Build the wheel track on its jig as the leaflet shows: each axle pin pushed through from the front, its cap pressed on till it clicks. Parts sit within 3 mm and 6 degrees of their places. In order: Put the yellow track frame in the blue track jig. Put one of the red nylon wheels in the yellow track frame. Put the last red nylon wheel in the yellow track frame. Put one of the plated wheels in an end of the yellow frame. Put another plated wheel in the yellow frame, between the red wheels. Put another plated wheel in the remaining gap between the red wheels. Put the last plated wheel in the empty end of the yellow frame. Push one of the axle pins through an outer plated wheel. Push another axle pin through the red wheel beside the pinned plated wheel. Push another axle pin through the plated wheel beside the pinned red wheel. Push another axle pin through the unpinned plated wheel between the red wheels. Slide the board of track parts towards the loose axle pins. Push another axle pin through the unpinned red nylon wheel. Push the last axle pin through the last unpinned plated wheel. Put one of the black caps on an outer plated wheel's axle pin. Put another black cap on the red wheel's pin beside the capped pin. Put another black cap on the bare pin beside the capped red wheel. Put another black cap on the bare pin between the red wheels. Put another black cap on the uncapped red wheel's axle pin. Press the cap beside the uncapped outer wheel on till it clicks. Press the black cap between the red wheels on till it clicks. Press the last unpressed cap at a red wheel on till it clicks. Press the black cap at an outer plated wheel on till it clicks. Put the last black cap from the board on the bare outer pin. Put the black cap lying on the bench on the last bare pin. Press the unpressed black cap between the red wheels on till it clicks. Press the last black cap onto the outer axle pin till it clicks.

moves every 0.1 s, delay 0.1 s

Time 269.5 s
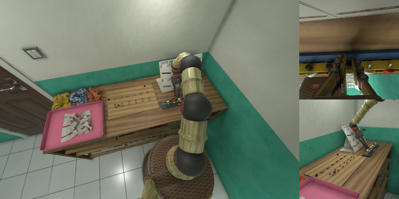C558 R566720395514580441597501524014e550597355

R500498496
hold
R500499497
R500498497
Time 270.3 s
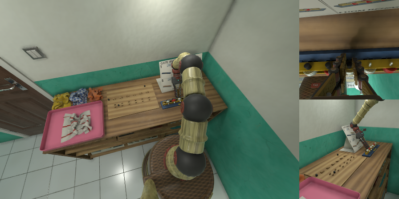C558 R566720394514580441597501524014e550596355

R500498499500500500515
R500498499500500500509
hold
hold
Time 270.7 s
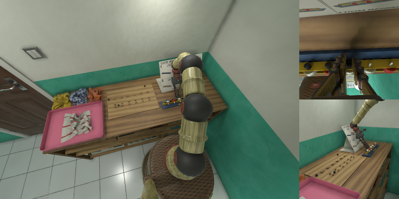C558 R566720394514579441597501524014e550597355

hold
hold
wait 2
R498495501
R498491502
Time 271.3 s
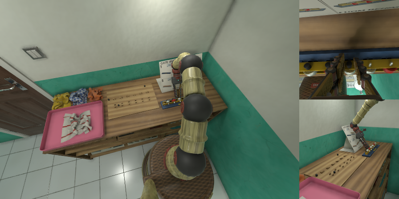C558 R566720394514579441597501524023e550596355

R498484503501500500500
R497478503502500500500
R495470501503500500500
R491468498504500501500
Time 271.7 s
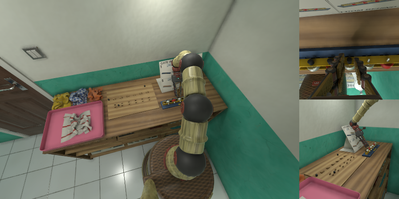C558 R565713396514581442597501524023e549590352

R478471492506500502500
R466478486508500502500
R458482485509500502500
R454486488511500503500
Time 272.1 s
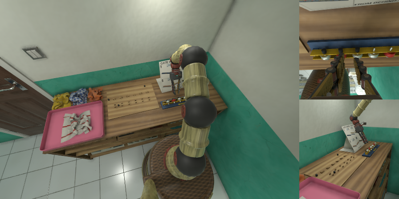C558 R554703392512587451597500524023e543575342

R455491496512500504500
R456495505514501504500
R456497512515501504500
R457498514516501505500
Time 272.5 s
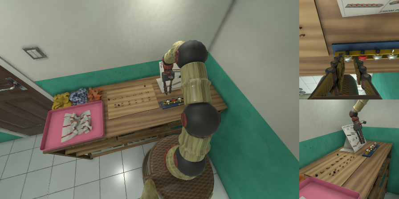C558 R535700393508595469597500524023e535565333

R457498515516500505500
R457498514516500505500
R459499514517501505500
R463500514517500505500
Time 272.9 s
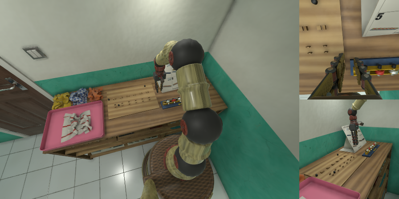C558 R516700399502600492597500524023e529560326

R472502515517499505500
R481503516516499505500
R488504516516499505500
R490505516517499505500
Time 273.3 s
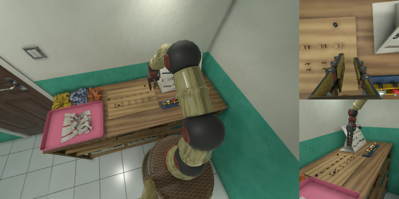C558 R505701406496599516597500525023e527559321

R490505516517498505500
R489505516517498505500
R490504517517499504500
R490505516516499505500
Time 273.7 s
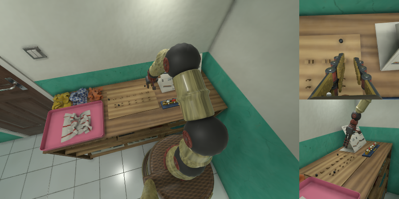C558 R500704413489591540596500527023e525561320

R488504515516498505500
R490505515517499505500
R490504515516499505500
R491506514515499504500
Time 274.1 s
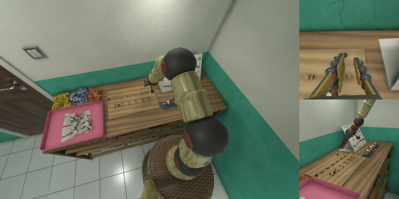C558 R495707420483578560596500528023e524567322

R492512513513499504500
R493519511511499503500
R494521510509499503500
R496521507507499502500
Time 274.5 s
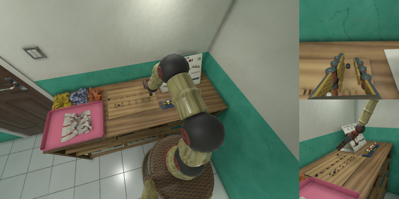C558 R490713426478566572596499530023e521577327

R498518504
R500515501502500501500
R502509500
R502505499
